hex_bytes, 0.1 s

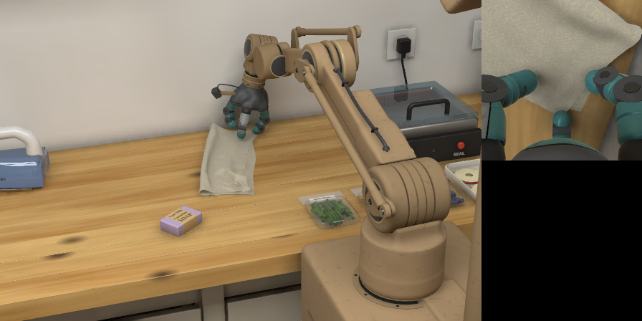R -24 856 1945, -24 97 -3, 11 6 99, 55, tips 0 -37 119, 32 18 119, -34 20 120. Camera 885, -2 44 90, 100 4 0

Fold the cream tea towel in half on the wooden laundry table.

8127F07C77F07FD7736288007D380082F8198007C48227EF
